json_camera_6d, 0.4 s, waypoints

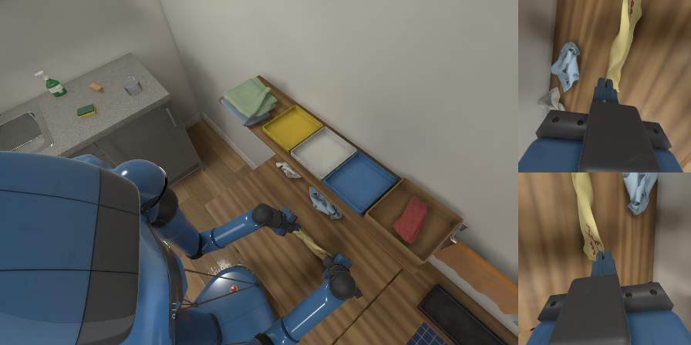R 279 322 955, 17 -1 98, 58 -81 -11, 2. L 152 220 1031, 61 34 72, -58 81 11, 3. Base. Camera 1138, -9 -54 -84
{"right": {"position": [0.279, 0.322, 0.955], "rotation": [-0.796, -0.590, 0.134, 0.580, -0.807, -0.112], "gripper": 0.002}, "left": {"position": [0.152, 0.220, 1.031], "rotation": [0.544, 0.481, -0.688, -0.576, 0.810, 0.111], "gripper": 0.003}, "base": [0.000, 0.000, 0.000]}

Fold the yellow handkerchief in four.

{"right": {"position": [0.290, 0.319, 0.980], "rotation": [-0.829, -0.545, 0.130, 0.523, -0.836, -0.168], "gripper": 0.003}, "left": {"position": [0.159, 0.220, 1.057], "rotation": [0.560, 0.480, -0.676, -0.518, 0.839, 0.166], "gripper": 0.006}, "base": [0.000, 0.000, 0.000]}
